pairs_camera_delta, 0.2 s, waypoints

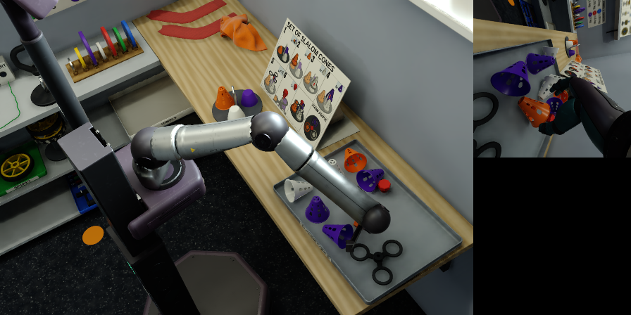R 368 153 1553, 51 20 84, -69 -48 54, 74, tips 15 2 125, 24 91 126, 6 91 125, -10 40 66, -21 39 60. Base. Camera 1434, -16 -63 -76

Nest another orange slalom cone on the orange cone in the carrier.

position x=+3 y=+6 z=+9 rotation rx=+0.0 ry=+0.2 rz=+0.0 grip=+1 thumb thumb_x=+0 thumb_y=-1 thumb_z=+0 index index_x=+0 index_y=-1 index_z=+0 middle middle_x=+0 middle_y=+0 middle_z=+0 little little_x=+0 little_y=+0 little_z=+0
